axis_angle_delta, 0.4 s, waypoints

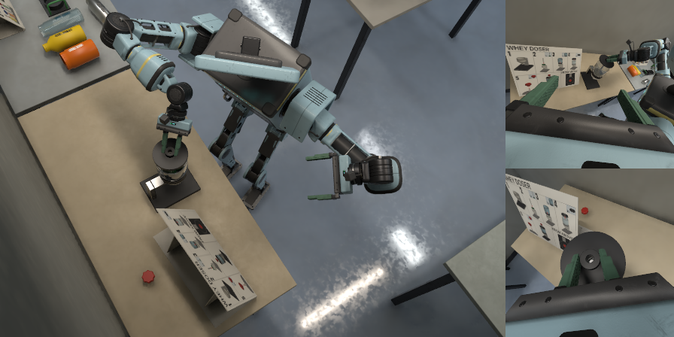R 474 -48 312, 63 29 -72, 41 -91 0, 35. L 335 415 508, 50 -75 -45, -75 -63 22, 110. Base. Camera 978 522 1836, -38 -18 -91, -60 79 9

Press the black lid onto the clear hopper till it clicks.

right position: -0.1 0.0 -3.1; rotation: -0.92 0.40 -0.03 0.5; gripper: 2.2
base: 0.0 0.0 0.0
